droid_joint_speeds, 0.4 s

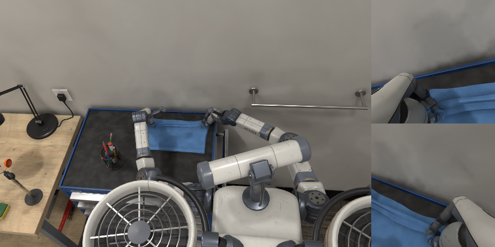R joints 77 -5 -87 54 67 -39 67, 542 210 31, -16 57 -80, 98 18 -6, 0, tips 5 39 124, 18 47 124, 6 45 62, -10 43 56, -22 42 51. L joints 38 49 -5 69 45 -73 13, 534 458 27, 4 -15 -99, -92 -40 2, 0, tips 10 -39 124, 18 -49 125, 6 -45 63, -10 -43 56, -22 -42 51. Torso joints 633. Camera -349 87 1239, 59 14 -80, 11 -99 -9

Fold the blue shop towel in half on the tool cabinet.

[0.12, 0.12, -0.07, 0.29, 0.00, -0.02, 0.14, 1.00, 0.000, 0.000, 0.000, 0.000, 0.000, 0.000, 0.000, 0.000, 0.000, 0.000, 0.000, 0.000, 0.000, 0.000, 0.000, -0.29, 0.14, 0.21, 0.34, 0.14, 0.02, 0.02, 1.00, 0.000, 0.000, 0.000, 0.000, 0.000, 0.000, 0.000, 0.000, 0.000, 0.000, 0.000, 0.000, 0.000, 0.000, 0.000, -0.001]
